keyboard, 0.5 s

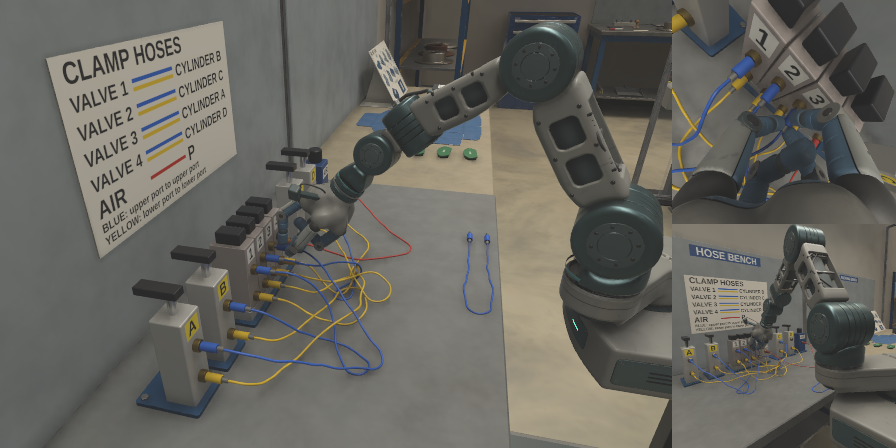R -86 488 839, -60 79 14, 23 0 97, 2, tips 0 -11 158, 23 0 157, 0 10 157, 23 0 99. Base. Camera 606, 0 46 89, 100 1 0

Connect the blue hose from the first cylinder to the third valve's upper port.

> a8 w2 x2 thumb 0 5 -2 index 2 0 1 middle 0 -4 -2
